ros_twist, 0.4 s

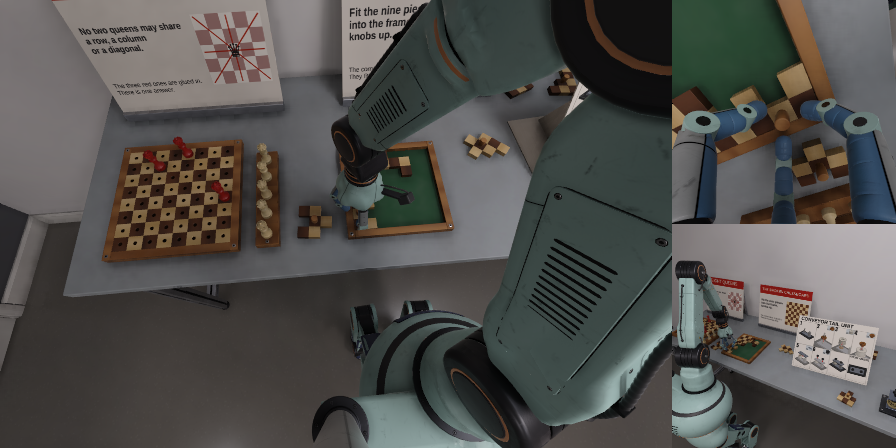R 286 133 36, -4 -3 -100, -55 84 0, 38, tips 0 -27 147, 23 13 147, -23 13 146. Base. Head -5 69. Camera 30 205 627, 36 -3 -93, -9 -100 0

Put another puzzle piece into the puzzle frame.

twist: {linear: {x: -0.001, y: 0.003, z: 0.052}, angular: {x: 0.00, y: 0.00, z: -0.01}}
gripper: {position: 0.038}
thumb: {thumb_x: 0.000, thumb_y: 0.000, thumb_z: 0.000}
index: {index_x: 0.000, index_y: 0.000, index_z: 0.000}
middle: {middle_x: 0.000, middle_y: 0.000, middle_z: 0.000}
cmd_vel: {linear: {x: 0.000, y: 0.000}, angular: {z: 0.000}}
head: {pan: 0.00, tilt: 0.00}
